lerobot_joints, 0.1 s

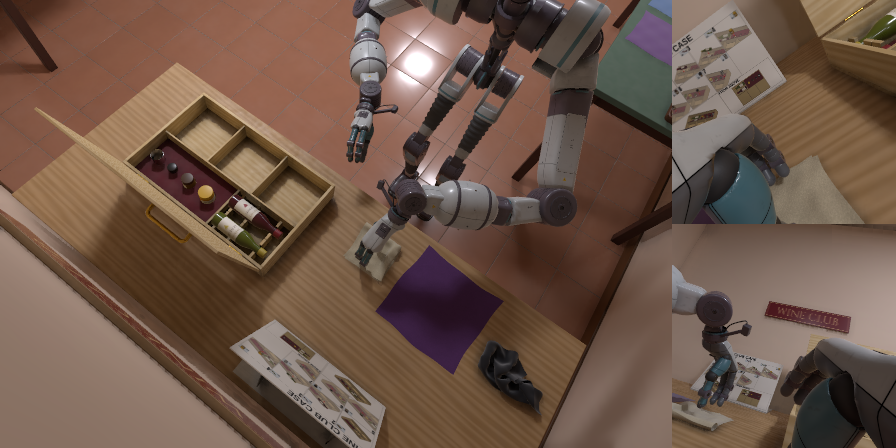R joints 3 42 -16 131 -52 -18 97, 559 -167 908, 72 41 -56, 61 -1 79, 75, tips 21 10 153, 30 105 155, 5 106 154. L joints 77 31 -65 97 29 -76 58, 797 50 865, 1 0 -100, -100 2 -1, 58, tips 21 -19 153, 30 -97 155, 5 -97 155. Torso joints 481. Base. Camera 1327 168 2197, -37 -18 -91, -59 81 8
{"right_j1.pos": 2.7, "right_j2.pos": 42.1, "right_j3.pos": -16.0, "right_j4.pos": 130.6, "right_j5.pos": -52.1, "right_j6.pos": -17.6, "right_j7.pos": 97.0, "right_grip.pos": 63, "right_thumb_x.pos": 21.0, "right_thumb_y.pos": 10.4, "right_thumb_z.pos": 153.1, "right_index_x.pos": 29.7, "right_index_y.pos": 105.2, "right_index_z.pos": 154.7, "right_middle_x.pos": 5.4, "right_middle_y.pos": 105.8, "right_middle_z.pos": 154.5, "left_j1.pos": 77.2, "left_j2.pos": 30.7, "left_j3.pos": -65.4, "left_j4.pos": 96.6, "left_j5.pos": 28.9, "left_j6.pos": -76.3, "left_j7.pos": 58.0, "left_grip.pos": 49, "left_thumb_x.pos": 21.2, "left_thumb_y.pos": -18.8, "left_thumb_z.pos": 153.2, "left_index_x.pos": 30.1, "left_index_y.pos": -97.0, "left_index_z.pos": 154.7, "left_middle_x.pos": 5.4, "left_middle_y.pos": -97.3, "left_middle_z.pos": 155.0, "t1.pos": 480.6, "forward.pos": 0.0, "left.pos": 0.0, "turn_left.pos": 0.0}

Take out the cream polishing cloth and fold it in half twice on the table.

{"right_j1.pos": 2.8, "right_j2.pos": 42.1, "right_j3.pos": -16.1, "right_j4.pos": 130.6, "right_j5.pos": -52.0, "right_j6.pos": -17.7, "right_j7.pos": 97.0, "right_grip.pos": 63, "right_thumb_x.pos": 21.0, "right_thumb_y.pos": 10.1, "right_thumb_z.pos": 153.1, "right_index_x.pos": 29.7, "right_index_y.pos": 105.1, "right_index_z.pos": 154.7, "right_middle_x.pos": 5.4, "right_middle_y.pos": 106.1, "right_middle_z.pos": 154.5, "left_j1.pos": 77.0, "left_j2.pos": 30.6, "left_j3.pos": -65.5, "left_j4.pos": 96.4, "left_j5.pos": 28.7, "left_j6.pos": -76.0, "left_j7.pos": 57.9, "left_grip.pos": 49, "left_thumb_x.pos": 21.4, "left_thumb_y.pos": -18.5, "left_thumb_z.pos": 153.2, "left_index_x.pos": 30.1, "left_index_y.pos": -97.3, "left_index_z.pos": 154.7, "left_middle_x.pos": 5.5, "left_middle_y.pos": -97.4, "left_middle_z.pos": 154.9, "t1.pos": 480.5, "forward.pos": 0.0, "left.pos": 0.0, "turn_left.pos": 0.0}
